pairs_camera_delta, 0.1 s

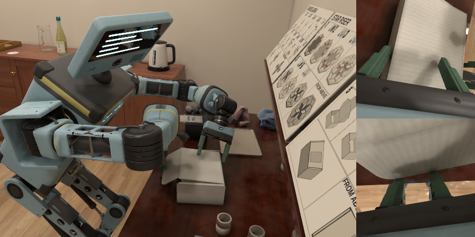R -61 174 1075, -3 90 43, -5 43 -90, 44. L 124 140 1052, -29 92 -27, -94 -33 -11, 86. Base. Camera 669, 4 -90 -43

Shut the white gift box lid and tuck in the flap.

R: position x=+11 y=-9 z=-4 rotation rx=+0.2 ry=+0.8 rz=-1.7 | L: position x=+0 y=-4 z=-4 rotation rx=+0.4 ry=-2.8 rz=+6.5 grip=-1 | base forward=+0 left=+0 turn_left=+0.0
